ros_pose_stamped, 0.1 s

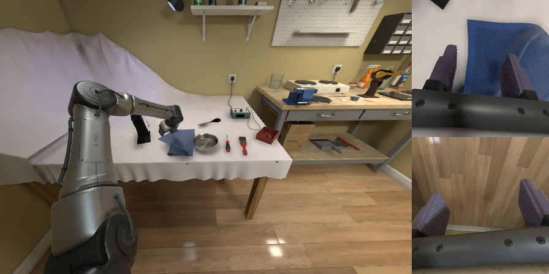R 560 -194 235, 0 0 -100, 0 -100 0, 94. L 208 819 83, -30 53 -79, 88 47 -2, 58. Base. Head 70 34. Camera 190 83 510, 28 78 -56, 94 -34 0
right_pose: {position: {x: 0.5604, y: -0.1938, z: 0.2350}, orientation: {x: -1.000, y: 0.000, z: 0.000, w: 0.000}}
right_gripper: {position: 0.0940}
left_pose: {position: {x: 0.2075, y: 0.8186, z: 0.0831}, orientation: {x: -0.491, y: -0.809, z: -0.157, w: 0.283}}
left_gripper: {position: 0.0585}
base: {forward: 0.0000, left: 0.0000, turn_left: 0.000}
head: {pan: 1.222, tilt: 0.593}

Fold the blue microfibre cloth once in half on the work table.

right_pose: {position: {x: 0.5604, y: -0.1940, z: 0.2350}, orientation: {x: -1.000, y: 0.000, z: 0.000, w: 0.000}}
left_pose: {position: {x: 0.1925, y: 0.8416, z: 0.0817}, orientation: {x: -0.427, y: -0.834, z: -0.154, w: 0.313}}
base: {forward: 0.0001, left: 0.0000, turn_left: 0.000}
